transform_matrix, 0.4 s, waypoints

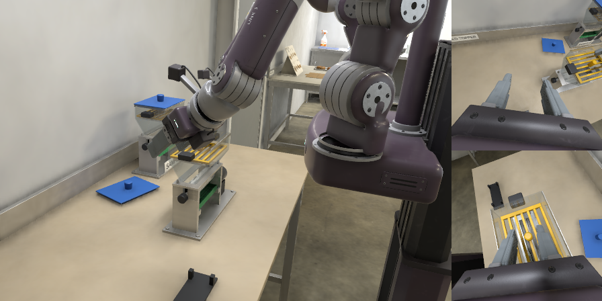R 434 -4 254, 11 65 -75, 99 -17 -1, 38. L 397 277 312, 68 -30 -67, -41 -91 -1, 56. Base. Camera 71 936 570, 28 -90 -34, -95 -32 6
right matrix: 0.128 0.986 0.107 0.434 0.737 -0.167 0.655 -0.004 0.663 -0.005 -0.748 0.254; gripper: 0.038
left matrix: 0.608 -0.413 0.679 0.397 -0.284 -0.911 -0.300 0.277 0.742 -0.011 -0.671 0.312; gripper: 0.056
base: 0.000 0.000 0.000

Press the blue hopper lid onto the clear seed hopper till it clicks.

right matrix: 0.214 0.956 0.203 0.480 0.696 -0.295 0.655 -0.020 0.686 0.001 -0.728 0.322; gripper: 0.048
left matrix: 0.607 -0.412 0.679 0.395 -0.284 -0.911 -0.299 0.277 0.742 -0.012 -0.670 0.312
